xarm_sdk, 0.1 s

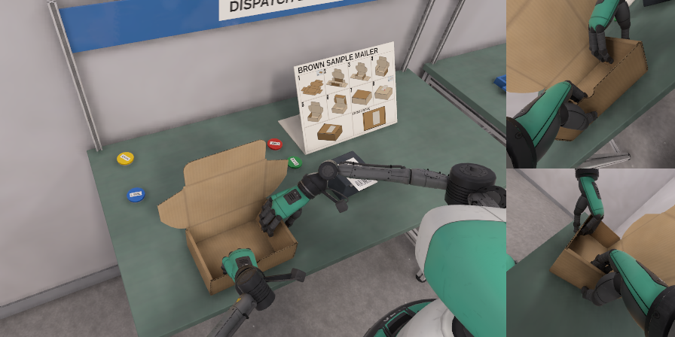R 479 -70 918, 2 18 -98, 10 98 18, 32, tips 15 27 123, 21 73 125, 4 74 125, -12 76 122, -28 72 109. L 414 85 913, 9 -4 -100, -94 32 -10, 0, tips 16 -41 123, 20 -54 126, 5 -51 124, -13 -48 122, -27 -48 109. Base. Camera 53 371 1834, 53 -41 -74, -55 -83 7
right.set_servo_cartesian([479.3, -69.6, 917.6, 169.5, 0.3, 174.0])
right.set_gripper_position(286)
right.move_thumb(15.5, 26.7, 123.4)
right.move_index(21.3, 73.4, 125.5)
right.move_middle(4.2, 74.5, 125.0)
right.move_ring(-12.3, 76.5, 121.8)
right.move_little(-27.9, 72.3, 109.2)
left.set_servo_cartesian([413.8, 84.6, 912.8, -174.4, -0.4, -108.5])
left.set_gripper_position(0)
left.move_thumb(15.6, -41.3, 123.3)
left.move_index(20.1, -53.5, 125.7)
left.move_middle(5.3, -51.5, 124.0)
left.move_ring(-12.6, -48.3, 121.8)
left.move_little(-27.5, -48.1, 108.6)
base.move(0.0, 0.0, 0.0)

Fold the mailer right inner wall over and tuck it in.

right.set_servo_cartesian([479.5, -73.7, 916.3, 169.6, 0.3, 174.0])
right.set_gripper_position(189)
right.move_thumb(15.5, 33.7, 122.4)
right.move_index(20.3, 66.4, 124.5)
right.move_middle(4.2, 71.1, 125.0)
right.move_ring(-12.3, 75.3, 120.9)
right.move_little(-27.9, 69.8, 109.2)
left.set_servo_cartesian([413.6, 84.8, 905.5, -175.0, -0.3, -108.5])
left.move_thumb(14.7, -72.5, 106.3)
left.move_index(19.2, -27.7, 111.8)
left.move_middle(5.2, -45.3, 121.0)
left.move_ring(-12.1, -46.6, 120.8)
left.move_little(-27.4, -48.7, 109.0)
